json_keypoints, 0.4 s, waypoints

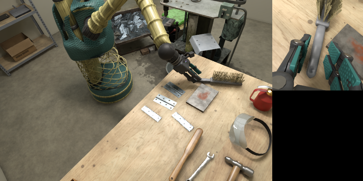R 739 -828 944, 68 -17 -71, -26 -97 -1, 38. Camera 469 -1481 1673, -7 63 -77, 99 -4 -13
{"arm": {"points": [656.9, -806.7, 1029.0, 746.4, -799.7, 944.3, 731.4, -855.6, 943.5]}}

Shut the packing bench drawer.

{"arm": {"points": [656.8, -806.7, 1012.8, 746.3, -799.6, 928.1, 731.3, -855.5, 927.4]}}
